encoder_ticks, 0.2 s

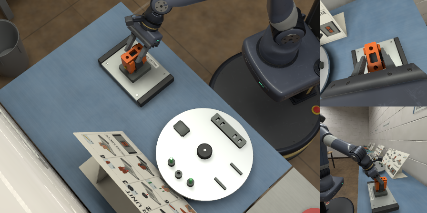R joints 20 25 81 28 46 -50, 605 -120 86, 57 15 -81, 26 -96 1, 48. Torso joints 391. Base. Camera 842 655 1482, -15 -37 -92, -90 44 -2
2277,2336,2966,2364,2575,1479,48,391,0,0,2048

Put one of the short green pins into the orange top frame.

2277,2325,2943,2349,2606,1501,48,391,0,0,2048
